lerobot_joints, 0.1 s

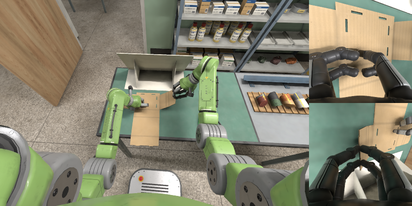R joints 1 21 20 73 151 146 40, 567 -92 949, -1 45 -89, -4 89 45, 0, tips 19 -5 147, 18 6 147, -18 6 147, -18 -5 147. L joints 1 -24 54 72 49 -93 122, 528 115 877, 39 -35 -85, 1 -93 38, 0, tips 0 -1 147, 18 -11 108, -18 -11 108, -18 11 108. Torso joints 762. Base. Head 4 58. Camera 99 4 1594, 53 4 -85, 7 -100 0
{"right_j1.pos": 0.7, "right_j2.pos": 20.9, "right_j3.pos": 19.5, "right_j4.pos": 72.8, "right_j5.pos": 150.6, "right_j6.pos": 145.8, "right_j7.pos": 39.7, "right_grip.pos": 0, "right_thumb_x.pos": 18.7, "right_thumb_y.pos": -5.4, "right_thumb_z.pos": 146.5, "right_index_x.pos": 18.4, "right_index_y.pos": 6.0, "right_index_z.pos": 146.5, "right_middle_x.pos": -18.4, "right_middle_y.pos": 6.0, "right_middle_z.pos": 146.7, "right_ring_x.pos": -18.4, "right_ring_y.pos": -5.2, "right_ring_z.pos": 146.9, "left_j1.pos": 0.8, "left_j2.pos": -24.4, "left_j3.pos": 53.5, "left_j4.pos": 72.3, "left_j5.pos": 48.9, "left_j6.pos": -93.2, "left_j7.pos": 122.1, "left_grip.pos": 0, "left_thumb_x.pos": 0.1, "left_thumb_y.pos": -0.9, "left_thumb_z.pos": 146.8, "left_index_x.pos": 18.4, "left_index_y.pos": -10.7, "left_index_z.pos": 107.9, "left_middle_x.pos": -18.4, "left_middle_y.pos": -11.2, "left_middle_z.pos": 108.4, "left_ring_x.pos": -18.4, "left_ring_y.pos": 11.2, "left_ring_z.pos": 108.3, "t1.pos": 761.8, "forward.pos": 0.0, "left.pos": 0.0, "turn_left.pos": 0.0, "pan.pos": 4.1, "tilt.pos": 58.1}

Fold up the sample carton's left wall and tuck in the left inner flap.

{"right_j1.pos": -0.9, "right_j2.pos": 21.3, "right_j3.pos": 20.9, "right_j4.pos": 72.3, "right_j5.pos": 147.3, "right_j6.pos": 148.1, "right_j7.pos": 39.5, "right_grip.pos": 0, "right_thumb_x.pos": 18.7, "right_thumb_y.pos": 4.6, "right_thumb_z.pos": 141.5, "right_index_x.pos": 18.4, "right_index_y.pos": -9.0, "right_index_z.pos": 139.5, "right_middle_x.pos": -18.4, "right_middle_y.pos": -9.0, "right_middle_z.pos": 139.7, "right_ring_x.pos": -18.4, "right_ring_y.pos": 10.8, "right_ring_z.pos": 138.9, "left_j1.pos": 0.6, "left_j2.pos": -23.9, "left_j3.pos": 52.6, "left_j4.pos": 71.5, "left_j5.pos": 48.3, "left_j6.pos": -92.5, "left_j7.pos": 121.7, "left_grip.pos": 0, "left_thumb_x.pos": 1.2, "left_thumb_y.pos": -0.1, "left_thumb_z.pos": 147.3, "left_index_x.pos": 18.4, "left_index_y.pos": -10.8, "left_index_z.pos": 107.8, "left_middle_x.pos": -18.4, "left_middle_y.pos": -11.4, "left_middle_z.pos": 108.2, "left_ring_x.pos": -18.4, "left_ring_y.pos": 11.4, "left_ring_z.pos": 108.2, "t1.pos": 761.1, "forward.pos": 0.1, "left.pos": -0.1, "turn_left.pos": 0.0, "pan.pos": 4.1, "tilt.pos": 58.1}
